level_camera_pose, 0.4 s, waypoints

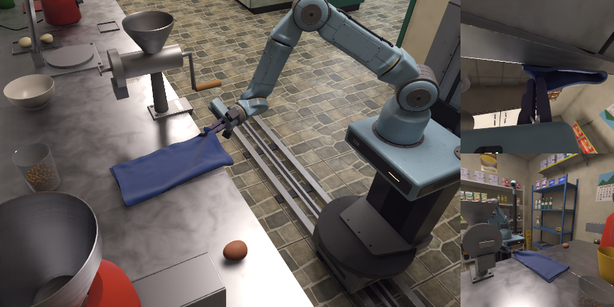R -55 687 857, -71 7 -70, 64 50 -59, 3. Base. Camera 711, 0 67 74, 100 0 0
R486672464429507430564550441003 B500500500

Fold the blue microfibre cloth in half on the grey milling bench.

R484665457436525427558578476000
